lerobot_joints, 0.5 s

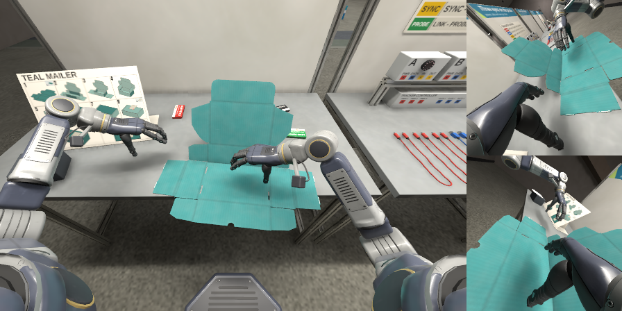R joints 47 45 -63 108 74 -76 -30, 438 -52 937, 9 24 -97, 31 92 26, 96, tips 15 -13 123, 21 105 124, 4 107 125, -13 107 122, -28 104 102. L joints 57 69 -60 62 106 -89 -71, 543 305 957, 8 -25 -97, -30 92 -26, 96, tips 19 12 123, 21 -104 125, 4 -107 125, -12 -107 121, -28 -104 102. Torso joints 541. Base. Head 0 49. Camera 112 1 1400, 66 0 -75, 0 -100 0
{"right_j1.pos": 47.3, "right_j2.pos": 44.6, "right_j3.pos": -63.3, "right_j4.pos": 107.9, "right_j5.pos": 74.3, "right_j6.pos": -76.3, "right_j7.pos": -30.0, "right_grip.pos": 100, "right_thumb_x.pos": 15.1, "right_thumb_y.pos": -12.5, "right_thumb_z.pos": 122.9, "right_index_x.pos": 21.0, "right_index_y.pos": 105.4, "right_index_z.pos": 124.1, "right_middle_x.pos": 4.0, "right_middle_y.pos": 106.9, "right_middle_z.pos": 125.2, "right_ring_x.pos": -12.5, "right_ring_y.pos": 106.7, "right_ring_z.pos": 121.6, "right_little_x.pos": -28.1, "right_little_y.pos": 104.4, "right_little_z.pos": 102.2, "left_j1.pos": 57.3, "left_j2.pos": 68.9, "left_j3.pos": -59.6, "left_j4.pos": 61.9, "left_j5.pos": 106.3, "left_j6.pos": -89.0, "left_j7.pos": -71.1, "left_grip.pos": 100, "left_thumb_x.pos": 19.4, "left_thumb_y.pos": 11.9, "left_thumb_z.pos": 123.3, "left_index_x.pos": 20.8, "left_index_y.pos": -104.5, "left_index_z.pos": 124.6, "left_middle_x.pos": 4.2, "left_middle_y.pos": -106.7, "left_middle_z.pos": 125.0, "left_ring_x.pos": -12.4, "left_ring_y.pos": -107.2, "left_ring_z.pos": 121.1, "left_little_x.pos": -28.5, "left_little_y.pos": -104.2, "left_little_z.pos": 102.3, "t1.pos": 541.4, "forward.pos": 0.0, "left.pos": 0.0, "turn_left.pos": 0.0, "pan.pos": 0.1, "tilt.pos": 48.7}

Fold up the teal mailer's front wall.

{"right_j1.pos": 33.0, "right_j2.pos": 50.3, "right_j3.pos": -63.6, "right_j4.pos": 99.0, "right_j5.pos": 73.2, "right_j6.pos": -74.3, "right_j7.pos": -29.3, "right_grip.pos": 100, "right_thumb_x.pos": 15.0, "right_thumb_y.pos": -11.7, "right_thumb_z.pos": 122.6, "right_index_x.pos": 20.9, "right_index_y.pos": 105.6, "right_index_z.pos": 124.0, "right_middle_x.pos": 3.7, "right_middle_y.pos": 106.2, "right_middle_z.pos": 125.5, "right_ring_x.pos": -12.6, "right_ring_y.pos": 106.7, "right_ring_z.pos": 121.6, "right_little_x.pos": -28.2, "right_little_y.pos": 104.3, "right_little_z.pos": 102.2, "left_j1.pos": 57.9, "left_j2.pos": 71.5, "left_j3.pos": -70.0, "left_j4.pos": 82.0, "left_j5.pos": 84.1, "left_j6.pos": -75.4, "left_j7.pos": -35.2, "left_grip.pos": 100, "left_thumb_x.pos": 15.2, "left_thumb_y.pos": 12.0, "left_thumb_z.pos": 123.5, "left_index_x.pos": 20.6, "left_index_y.pos": -105.3, "left_index_z.pos": 124.9, "left_middle_x.pos": 4.1, "left_middle_y.pos": -106.6, "left_middle_z.pos": 125.0, "left_ring_x.pos": -12.1, "left_ring_y.pos": -106.6, "left_ring_z.pos": 121.2, "left_little_x.pos": -28.0, "left_little_y.pos": -104.6, "left_little_z.pos": 102.3, "t1.pos": 541.3, "forward.pos": 0.1, "left.pos": 0.0, "turn_left.pos": 0.0, "pan.pos": 0.0, "tilt.pos": 48.7}
